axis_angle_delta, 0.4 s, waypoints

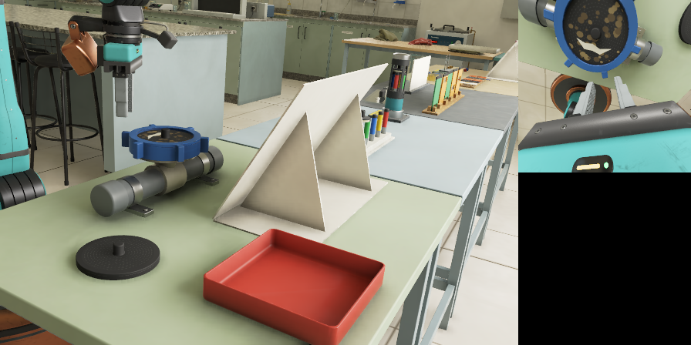R 523 -83 165, 0 0 -100, 50 -87 0, 35. Camera 1183 -813 386, -43 84 -33, 88 47 7

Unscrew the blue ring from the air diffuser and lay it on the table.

position: -0.4 -0.2 -0.2; rotation: 0.08 -0.03 -1.00 1.6; gripper: 3.4
